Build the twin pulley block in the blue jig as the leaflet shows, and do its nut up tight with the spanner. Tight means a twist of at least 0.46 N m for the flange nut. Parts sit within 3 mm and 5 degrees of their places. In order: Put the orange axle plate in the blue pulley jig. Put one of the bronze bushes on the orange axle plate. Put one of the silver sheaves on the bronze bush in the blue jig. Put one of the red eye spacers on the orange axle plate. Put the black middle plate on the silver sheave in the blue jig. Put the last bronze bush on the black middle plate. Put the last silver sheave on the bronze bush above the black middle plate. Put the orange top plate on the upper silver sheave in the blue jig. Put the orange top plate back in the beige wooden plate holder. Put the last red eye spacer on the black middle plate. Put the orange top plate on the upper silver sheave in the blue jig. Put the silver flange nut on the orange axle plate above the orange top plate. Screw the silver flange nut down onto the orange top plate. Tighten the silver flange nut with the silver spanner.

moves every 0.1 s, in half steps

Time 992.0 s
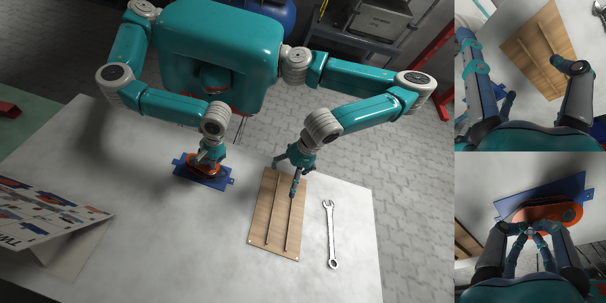C555 R507654342500600500491500600014t500486622i514500622m500514622r486500622e440604368 L571642332500600500599500486082t500548623i592500612m500452623r405500610e636580363

R501496503498604499500
R502496501500604500500e499504502
R502496501500604500500
R502496501500604500500
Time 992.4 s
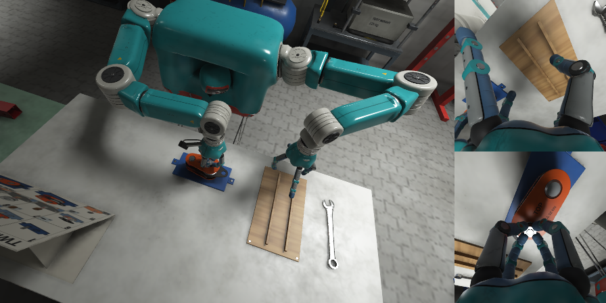C555 R507654342499600499564501577014t500486622i514500622m500514622r486500622e440606368 L571642332500600500599500486082t500548623i592500612m500452623r405500610e636580363

R502496501501604498500
R502496501500602500500
R502496501500604500500e502506501
R502496501500604500500
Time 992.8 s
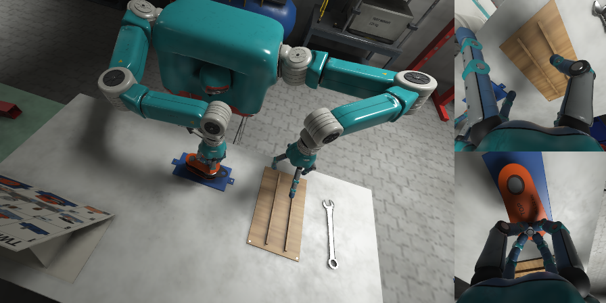C555 R508654342500600500600500509014t500486622i514500622m500514622r486500622e441608368 L571642332500600500599500486082t500548623i592500612m500452623r405500610e636580363

R502496501500604500500
R502496501500604500500
R502496501498604499500
R502496501498604499500
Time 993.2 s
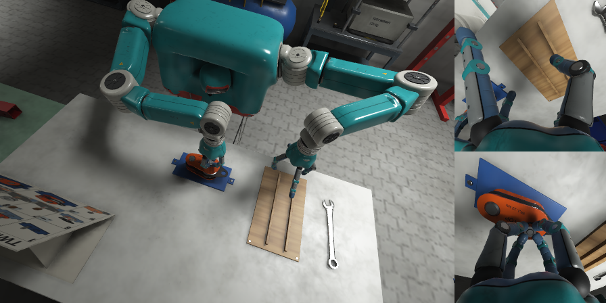C555 R508654342500600500576500435014t500486622i514500622m500514622r486500622e441611369 L571642332500600500599500486082t500548623i592500612m500452623r405500610e636580363

R502496501500604500500e502506501
R501496503500604500500
R501496503500604500500e497490498
R502496501500604500500
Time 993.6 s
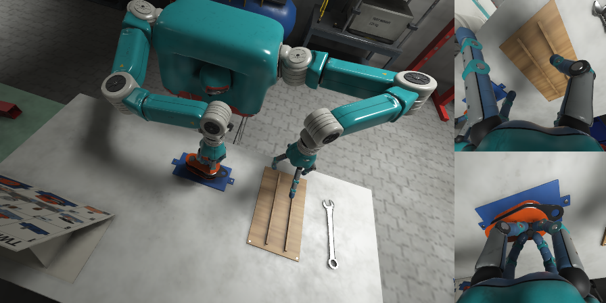C555 R508654341500600500508500400014t500486622i514500622m500514622r486500622e441611369 L571643332500600500599500486082t500548623i592500612m500452623r405500610e636581363

R500496500500604500500
R500496500500604500500e501510503
R501496503500602500500e498492499
R501496503500604500500e497488498
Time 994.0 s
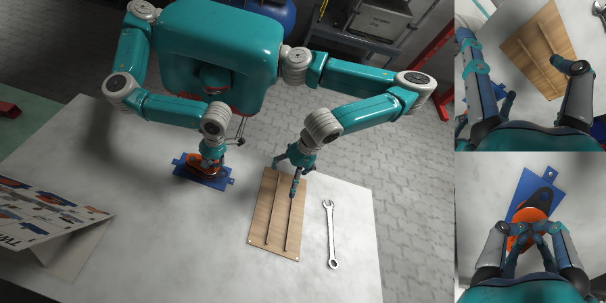C555 R507654341500600500435500424014t500486622i514500622m500514622r486500622e441611369 L571642332500600500599500486082t500548623i592500612m500452623r405500610e636580363

R501494503500604500500
R501494503500604500500
R501496503498596499500
R501496503498560499500
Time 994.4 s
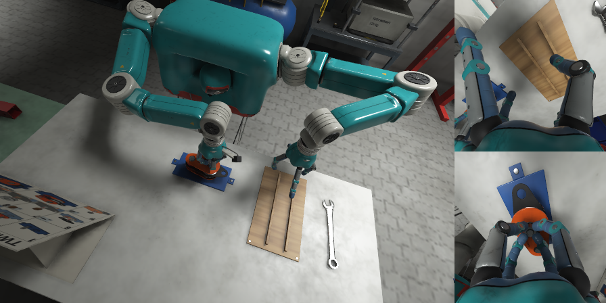C555 R507654341500600500401500490014t500486622i514500622m500514622r486500622e441613369 L571643332500600500599500486082t500548623i592500612m500452623r405500610e636581363

R501494503500522500500
hold
Rm499483489
R502496501500498500500t500509495i487500493m499486492r513500493
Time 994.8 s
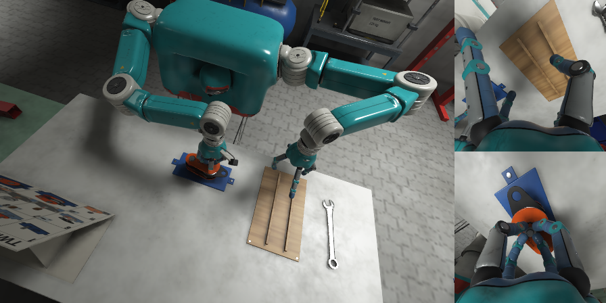C555 R507654341500600500400500500014t500486622i514500622m500514622r486500622e442614369 L571643332500600500599500486082t500548623i592500612m500452623r405500610e636581363

R500496500500494500500t500503499i495500498m500495498r504500498
R500496500500482500500t500499500i501500500m500501500r499500500
R500496500500444500500t500498500i502500500m500502500r498500500
R502496501500406500500t500497500i503500500m500503500r497500500e495480497
